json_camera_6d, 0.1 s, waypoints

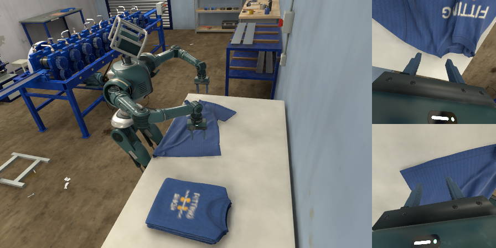R 71 80 1422, 8 81 58, -99 2 11, 59. L 130 -255 1896, 8 82 57, -96 -8 26, 61. Base. Camera 1817, -7 -81 -58
{"right": {"position": [0.071, 0.080, 1.422], "rotation": [-0.076, 0.586, -0.807, -0.994, 0.023, 0.111], "gripper": 0.059}, "left": {"position": [0.130, -0.255, 1.896], "rotation": [-0.262, 0.570, -0.779, -0.961, -0.083, 0.263], "gripper": 0.061}, "base": [0.000, 0.000, 0.000]}

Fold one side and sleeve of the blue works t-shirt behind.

{"right": {"position": [0.089, 0.083, 1.425], "rotation": [-0.068, 0.583, -0.809, -0.995, 0.018, 0.097], "gripper": 0.059}, "left": {"position": [0.142, -0.251, 1.897], "rotation": [-0.123, 0.580, -0.805, -0.989, -0.001, 0.151], "gripper": 0.061}, "base": [0.000, 0.000, 0.000]}
